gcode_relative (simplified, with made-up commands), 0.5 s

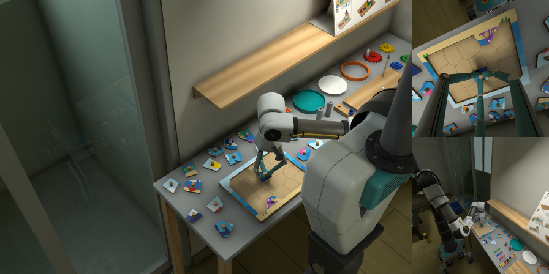R 418 -215 47, 0 0 -100, 79 61 0, 7, tips 0 -10 199, 9 5 199, -8 5 199. Base. Camera -224 515 1262, 54 -41 -73, -64 -77 -4

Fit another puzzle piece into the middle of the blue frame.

G91 G1 X1.9 Y-1.1 Z-6.6 A1.0 B-0.5 C0.0 S0.0
